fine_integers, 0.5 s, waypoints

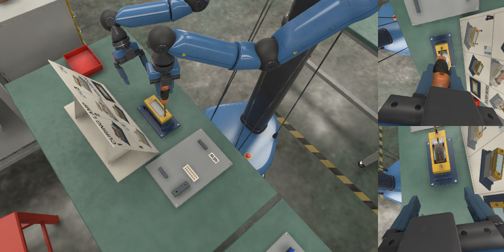R 511 -294 953, 0 57 -82, 100 0 0, 92. L 523 -99 1075, -1 0 -100, 91 -41 0, 31. Base. Camera 844 347 1824, -35 -34 -88, -76 65 5
51135,-29386,95298,-18740,-18676,-5875,9161,52261,-9862,107510,26401,17014,-122,3088,0,0,0

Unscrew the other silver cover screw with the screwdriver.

51223,-29413,95238,-18738,-18668,-5867,9161,52260,-9918,107630,23548,20861,-115,46,9,-13,-1
